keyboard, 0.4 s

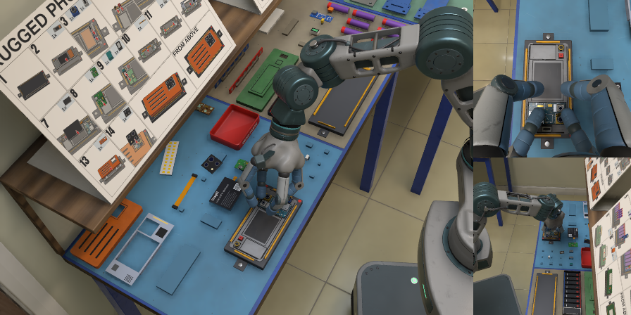R -12 1000 607, -25 87 -43, -30 35 89, 43, tips 0 -29 157, 29 0 157, 0 33 159, -29 0 157. Base. Camera 1061, -6 81 58, 100 8 0

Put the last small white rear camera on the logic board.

> a14 r15 w4 x3 middle 0 -2 -1
